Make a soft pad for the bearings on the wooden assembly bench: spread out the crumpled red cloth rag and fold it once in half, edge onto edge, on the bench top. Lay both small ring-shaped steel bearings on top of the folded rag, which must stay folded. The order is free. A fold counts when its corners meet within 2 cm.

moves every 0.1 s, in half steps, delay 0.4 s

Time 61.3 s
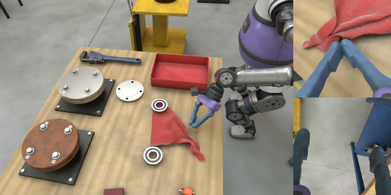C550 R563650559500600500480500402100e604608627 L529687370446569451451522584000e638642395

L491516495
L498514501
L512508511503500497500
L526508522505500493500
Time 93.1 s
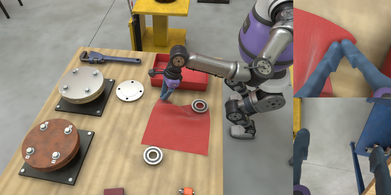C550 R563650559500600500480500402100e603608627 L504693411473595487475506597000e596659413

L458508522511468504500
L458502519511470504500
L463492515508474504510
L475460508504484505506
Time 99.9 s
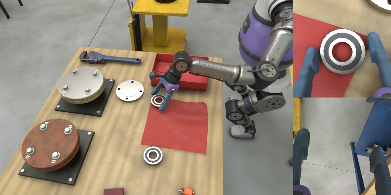C550 R563650559500600500480500402100e603608627 L497694409455588484466500594088e600661410

L519444495500498497500
L538438487504494492460
L565458475506490485467
L587486464507486481461
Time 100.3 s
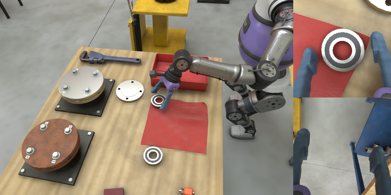C550 R563650559500600500480500402100e603608627 L498691409455588484466500594090e600661410

L596504462508484478500
L600512467508486475473
L597520479511490475500
L589526488512494477492
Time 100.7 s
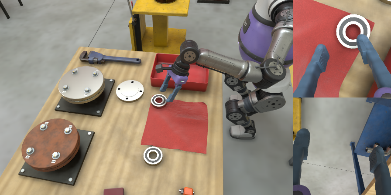C550 R563650559500600500480500402100e603608627 L511681404465592484459500591035e606655405

L567524494510498481500
L544518497507500486500
L521510501
L507504502
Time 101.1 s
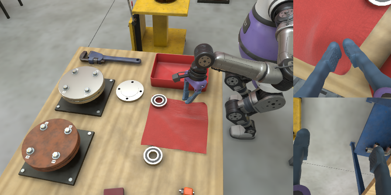C550 R563650559500600500480500402100e603608627 L530683399480597487452502588001e616651400

hold
L500500500
L500504500
L506518501
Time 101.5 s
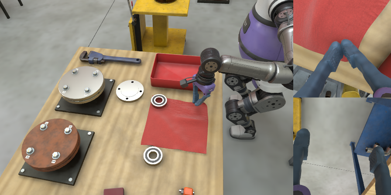C550 R563650559500600500480500402100e603608627 L538686399487599491452502588000e623648398

L511534504
L519540507
L526538512
L535524518
L543508524
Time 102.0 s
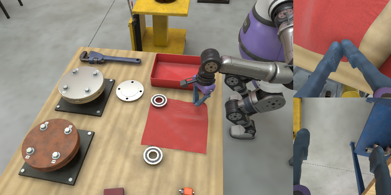C550 R563650559500600500480500402100e603608627 L538688399488599491452502588000e624647398

L549502527500500497500e540474495
L547502526e539480497
L546498524
L542488520500500500510
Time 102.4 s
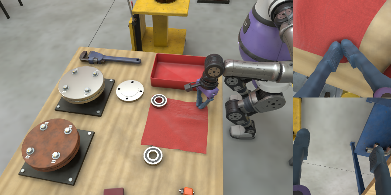C550 R563650559500600500480500402100e603608627 L544696401487599491452502588000e630642396

L524458501500502500506
L504434476501508502510
L482448444499520506500
L468476417500528510515
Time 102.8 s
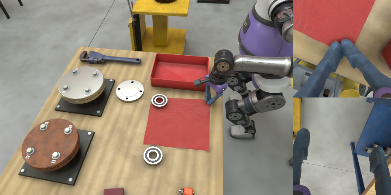C550 R563650559500600500480500402100e603608627 L555696407488599491452503588000e639637395

L463492406500532510500
L462494404499534511509
L461494405497534513500
L461494405497534513509
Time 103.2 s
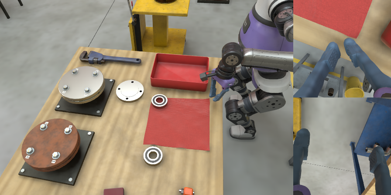C550 R563650559500600500480500402100e603608627 L556685402485599492459502591010e644634396

L459494404497532513500
L461494405497532513507
L464494413499530511500
L468494420498528510503
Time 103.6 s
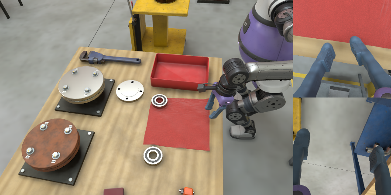C550 R563650559500600500480500402100e603608627 L548683381476597497483499599028e640636395

L475500438498522507500
L481502458498514504500
L489500481497508503500
L495498494
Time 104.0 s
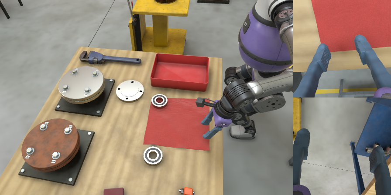C550 R563650559500600500480500402100e603608627 L540682361467594504508499600043e627645397

hold
hold
L506512508497498487500
L514526514495496473500
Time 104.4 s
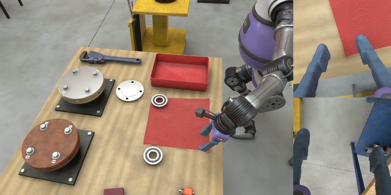C550 R562650559500600500480500402100e603608627 L536682351464593508520499598046e610649403

L514548514495496473500
L512560508496496480500
L508554504
L503538503500500497460
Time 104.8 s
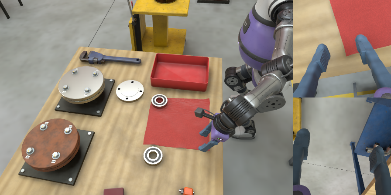C550 R563650559500600500480500402100e603608627 L537683351467594506520500598046e609649403

L503518503500500500460
L500512503500500500460
L499512498500500500463
L498510501
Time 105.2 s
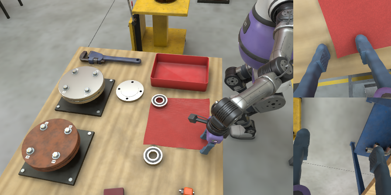C550 R563650559500600500480500402100e603608627 L539694353482598503517500598046e608652404

hold
L500508503
hold
hold
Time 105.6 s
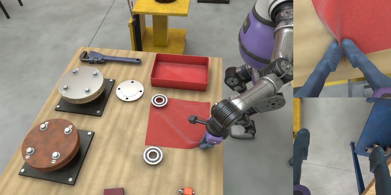C550 R563650559500600500480500402100e603608627 L539696354482598504517499598002e610653403

hold
L499492506496500498500
L502472512490498498500
L506446523485498497500
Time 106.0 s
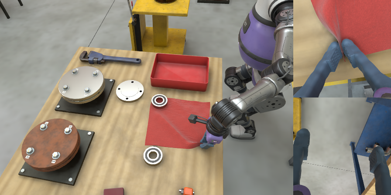C550 R563650559500600500480500402100e603608627 L539696355482598503517500598002e611653403

L509432539481498495500
L511436554476498496500
L514450564476498496500
L517466574475498495500
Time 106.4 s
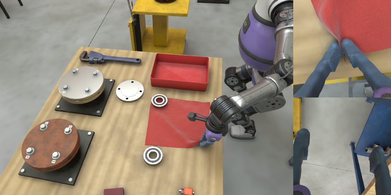C550 R562650559500600500480500402100e603608627 L539693356483599499517503599002e614652401

L515482578475498495500
L514504577478498495500
L514520574479498497500
L516530570479498497500
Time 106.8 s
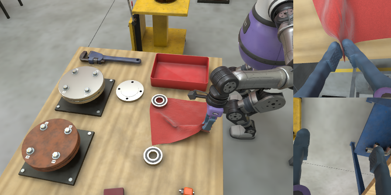C550 R563650559500600500480500402100e603608627 L542680367486597482515520597002e625646397

L515532565483500496500
L508526550487500497500
L505520535490498498500
L504510517
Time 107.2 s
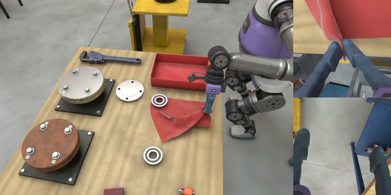C550 R563650559500600500480500402100e603608627 L546681386490592461515540591002e630643396

hold
L500500500
hold
hold
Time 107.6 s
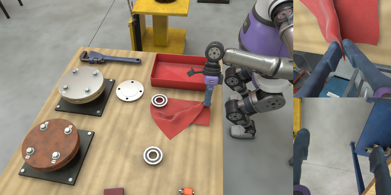C550 R563650559500600500480500402100e603608627 L548685396491588453515548587002e628644397

L500500500
hold
L500502503
L500512513509500498500
L500522526517500496500
L501530533523500496500
L501532536526500497500
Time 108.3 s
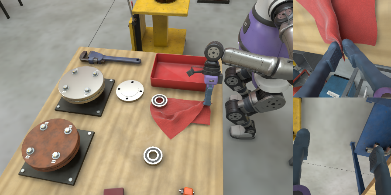C550 R563650559500600500480500402100e603608627 L548686397492588453515548587002e628644397

L501528533523502496500
L500522528519502497524
L498512517512500498500
L499504506
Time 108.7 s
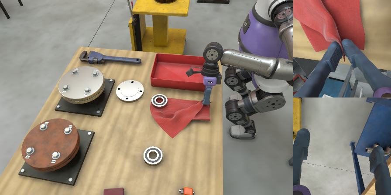C550 R563650559500600500480500402100e603608627 L548690401494593463516537591002e627645397

L501500502
L502496499
L500484503
L497464503
